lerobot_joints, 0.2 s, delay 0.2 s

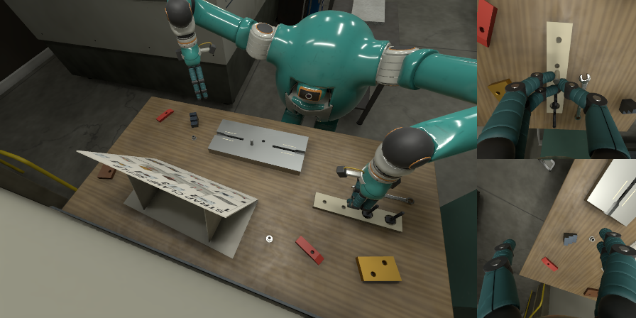R joints 120 114 -63 124 121 -106 3, 340 -367 160, 0 0 -100, 76 65 0, 126, tips 0 -75 146, 12 74 147, -12 74 147. L joints 136 78 -97 99 -68 87 -124, 518 248 94, 0 -1 -100, -99 -15 0, 0, tips 0 9 145, 12 -10 147, -12 -5 145. Torso joints 379. Base. Camera 835 120 660, -43 -33 -84, -48 88 -9
{"right_j1.pos": 119.9, "right_j2.pos": 114.3, "right_j3.pos": -63.1, "right_j4.pos": 124.0, "right_j5.pos": 120.6, "right_j6.pos": -105.6, "right_j7.pos": 2.8, "right_grip.pos": 100, "right_thumb_x.pos": 0.0, "right_thumb_y.pos": -74.9, "right_thumb_z.pos": 145.6, "right_index_x.pos": 11.5, "right_index_y.pos": 73.6, "right_index_z.pos": 146.7, "right_middle_x.pos": -11.5, "right_middle_y.pos": 73.7, "right_middle_z.pos": 146.7, "left_j1.pos": 135.9, "left_j2.pos": 77.9, "left_j3.pos": -97.0, "left_j4.pos": 99.3, "left_j5.pos": -67.9, "left_j6.pos": 87.1, "left_j7.pos": -124.1, "left_grip.pos": 0, "left_thumb_x.pos": 0.0, "left_thumb_y.pos": 9.2, "left_thumb_z.pos": 145.4, "left_index_x.pos": 11.5, "left_index_y.pos": -10.2, "left_index_z.pos": 146.9, "left_middle_x.pos": -11.5, "left_middle_y.pos": -4.8, "left_middle_z.pos": 144.9, "t1.pos": 379.5, "forward.pos": 0.0, "left.pos": 0.0, "turn_left.pos": 0.0}

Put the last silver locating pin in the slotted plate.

{"right_j1.pos": 119.7, "right_j2.pos": 114.3, "right_j3.pos": -63.3, "right_j4.pos": 124.1, "right_j5.pos": 120.5, "right_j6.pos": -105.4, "right_j7.pos": 2.7, "right_grip.pos": 100, "right_thumb_x.pos": 0.0, "right_thumb_y.pos": -74.9, "right_thumb_z.pos": 145.6, "right_index_x.pos": 11.5, "right_index_y.pos": 73.6, "right_index_z.pos": 146.8, "right_middle_x.pos": -11.5, "right_middle_y.pos": 73.6, "right_middle_z.pos": 146.8, "left_j1.pos": 142.0, "left_j2.pos": 71.5, "left_j3.pos": -93.9, "left_j4.pos": 101.2, "left_j5.pos": -62.6, "left_j6.pos": 90.7, "left_j7.pos": -113.8, "left_grip.pos": 0, "left_thumb_x.pos": 0.0, "left_thumb_y.pos": 5.4, "left_thumb_z.pos": 143.9, "left_index_x.pos": 11.5, "left_index_y.pos": -4.0, "left_index_z.pos": 144.2, "left_middle_x.pos": -11.5, "left_middle_y.pos": -5.0, "left_middle_z.pos": 145.7, "t1.pos": 380.5, "forward.pos": 0.0, "left.pos": 0.0, "turn_left.pos": 0.0}
